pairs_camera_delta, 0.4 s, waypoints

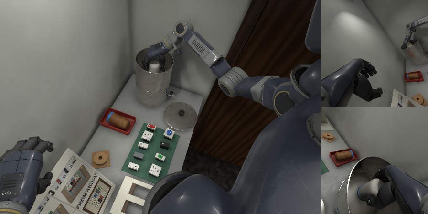R -32 -194 992, -9 58 81, -100 -2 -9, 50, tips 15 14 124, 20 78 125, 4 79 126, -12 80 122, -27 88 110. L -250 123 444, -17 9 98, 10 99 -7, 43, tips 15 -18 124, 21 -76 125, 4 -76 125, -13 -77 122, -27 -79 110. Base. Camera 1638, 9 -58 -81

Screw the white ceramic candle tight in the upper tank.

R: position x=+0 y=+0 z=+0 grip=-18 thumb thumb_x=+1 thumb_y=+15 thumb_z=-2 index index_x=+0 index_y=-9 index_z=-1 middle middle_x=+0 middle_y=-6 middle_z=-1 ring ring_x=+0 ring_y=-8 ring_z=+0 little little_x=+0 little_y=+2 little_z=-1 | L: thumb thumb_x=+0 thumb_y=+0 thumb_z=+0 index index_x=+0 index_y=+0 index_z=+0 middle middle_x=+0 middle_y=+0 middle_z=+0 ring ring_x=+0 ring_y=+0 ring_z=+0 little little_x=+0 little_y=+0 little_z=+0 | base forward=+0 left=+0 turn_left=+0.0
